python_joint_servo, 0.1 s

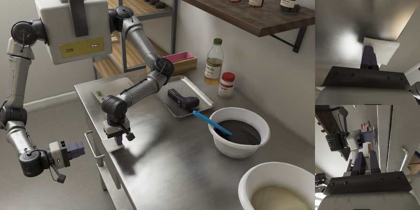R joints 28 25 -19 76 -63 80 -172, 552 -164 42, 0 100 -4, 0 -4 -100, 15. L joints 66 11 -77 79 66 -93 66, 547 -11 13, 0 0 -100, 0 -100 0, 0. Torso joints 367. Base. Camera 1327 -242 790, -71 38 -60, 46 89 1
right.servo_j([0.490, 0.433, -0.331, 1.328, -1.099, 1.391, -3.009])
right.gripper.move(0.015)
left.servo_j([1.158, 0.186, -1.347, 1.385, 1.145, -1.626, 1.145])
left.gripper.move(0.000)
torso.move(0.367)
base.move(0.000, 0.000, 0.000)

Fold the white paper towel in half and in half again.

right.servo_j([0.488, 0.433, -0.331, 1.330, -1.099, 1.390, -3.008])
left.servo_j([1.154, 0.196, -1.349, 1.392, 1.144, -1.623, 1.141])
